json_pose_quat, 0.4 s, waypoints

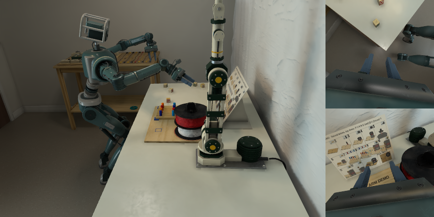R 523 -620 245, 67 -55 -50, -63 -78 1, 56. L 504 167 211, 1 -34 -94, -100 0 -1, 36. Base. Camera -81 -1964 786, 26 86 -44, 95 -32 -6
{"right": {"position": [0.523, -0.620, 0.245], "rotation": [0.171, 0.818, -0.286, 0.468], "gripper": 0.056}, "left": {"position": [0.504, 0.167, 0.211], "rotation": [0.120, 0.695, -0.697, 0.126], "gripper": 0.036}, "base": [0.000, 0.000, 0.000]}

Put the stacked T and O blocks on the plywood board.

{"left": {"position": [0.503, 0.167, 0.211], "rotation": [0.119, 0.696, -0.697, 0.126]}, "base": [-0.006, 0.065, 0.141]}
